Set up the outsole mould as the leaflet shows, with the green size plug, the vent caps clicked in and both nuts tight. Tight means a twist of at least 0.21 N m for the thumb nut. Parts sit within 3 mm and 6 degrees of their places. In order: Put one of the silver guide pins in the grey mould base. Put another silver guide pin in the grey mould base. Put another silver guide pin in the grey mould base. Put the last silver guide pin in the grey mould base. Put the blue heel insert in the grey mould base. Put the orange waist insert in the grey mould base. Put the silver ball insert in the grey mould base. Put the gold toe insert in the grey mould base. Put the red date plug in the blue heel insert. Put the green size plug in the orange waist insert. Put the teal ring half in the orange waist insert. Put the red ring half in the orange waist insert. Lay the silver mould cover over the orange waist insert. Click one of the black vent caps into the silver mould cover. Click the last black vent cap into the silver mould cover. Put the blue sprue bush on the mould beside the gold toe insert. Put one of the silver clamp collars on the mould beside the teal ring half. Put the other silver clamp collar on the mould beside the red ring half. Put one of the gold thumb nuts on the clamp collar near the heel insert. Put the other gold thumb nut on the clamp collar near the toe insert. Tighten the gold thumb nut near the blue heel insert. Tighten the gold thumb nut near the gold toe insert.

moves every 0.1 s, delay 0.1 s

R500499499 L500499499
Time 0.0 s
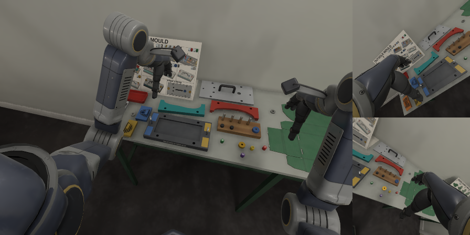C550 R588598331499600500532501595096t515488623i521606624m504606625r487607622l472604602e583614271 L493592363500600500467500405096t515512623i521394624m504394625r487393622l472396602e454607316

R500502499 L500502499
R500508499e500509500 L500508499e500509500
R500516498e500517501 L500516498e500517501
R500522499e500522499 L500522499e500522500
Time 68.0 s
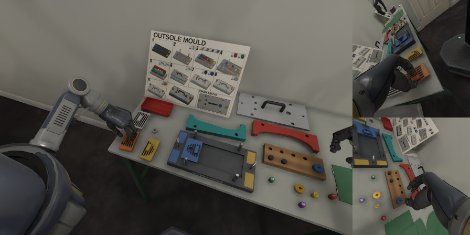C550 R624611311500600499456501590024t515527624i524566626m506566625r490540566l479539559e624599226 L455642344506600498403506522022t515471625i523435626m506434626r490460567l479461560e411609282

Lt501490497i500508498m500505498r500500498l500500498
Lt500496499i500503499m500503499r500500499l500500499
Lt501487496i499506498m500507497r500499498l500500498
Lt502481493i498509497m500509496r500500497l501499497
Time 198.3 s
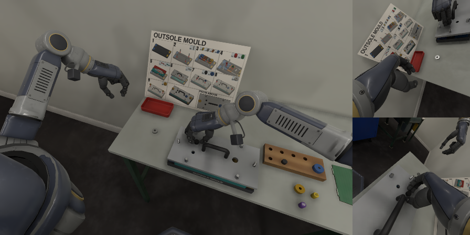C550 R525633335496600500402496520019t515532625i524566625m506566626r491541559l479541554e610574280 L449611370500600500410500456024t515473625i523434625m507434625r490460566l479461559e407594296

Rm500501499r499500504
Rr500501503l500500502
Rm500499500r500500502
Rr500500502l500500502
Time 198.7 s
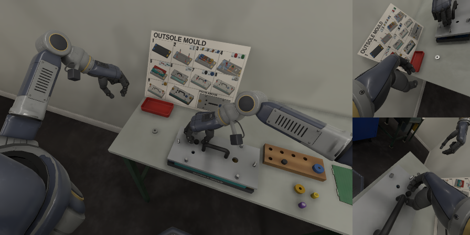C550 R525633335496600500402496520025t515527625i524567625m506567625r490541563l478541557e610574280 L449611370500600500410500456024t515473625i523434625m507434625r490460566l479461559e407594296

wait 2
R503487498r500499501l500499501
R507474498m500501500
R520469495500502500500r500499501e514484490
R534470492500503500500t500499500l501500501e522482481
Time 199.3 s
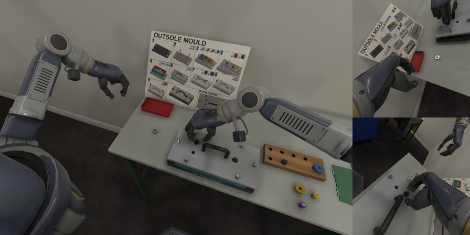C550 R527628334496600500402496520025t515527625i524567625m506567625r490540565l478540559e611572280 L449611370500600500410500456024t515473625i523434625m507434625r490460566l479461559e407594296

R546477490500504500500e527489471
R551486489500505500500i500501500l501500501e526496467
R553494489500505500500e524501464
R553500489500505500500t500499500m500501500e520504465
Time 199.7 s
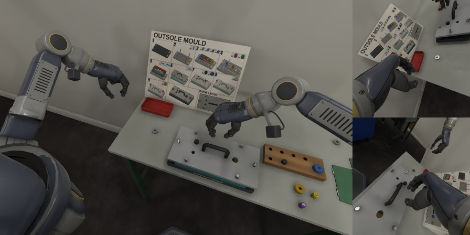C550 R545618331496600501403496526026t515526625i524567625m506568625r490540566l479540559e622566268 L449611370500600500410500456024t515473625i523434625m507434625r490460566l479461559e407594296

R553504488499505500500e517505465
R554506488499505500500e513506468
R554509489500505500500e510507470
R553512489500505500500e508509470
